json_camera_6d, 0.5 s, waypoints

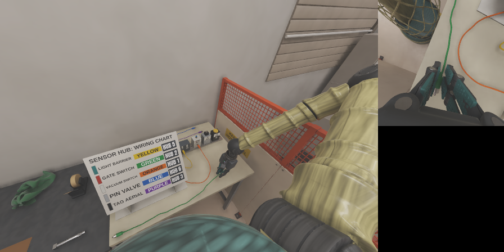R 204 293 793, -19 80 56, -52 -57 64, 14. Base. Camera 1678, 0 -76 -65
{"arm": {"position": [0.204, 0.293, 0.793], "rotation": [-0.835, 0.173, -0.522, -0.518, -0.568, 0.640], "gripper": 0.014}, "base": [0.000, 0.000, 0.000]}

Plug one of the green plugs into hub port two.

{"arm": {"position": [0.088, 0.185, 0.818], "rotation": [-0.395, 0.425, -0.815, -0.910, -0.303, 0.283], "gripper": 0.000}, "base": [0.000, 0.000, 0.000]}
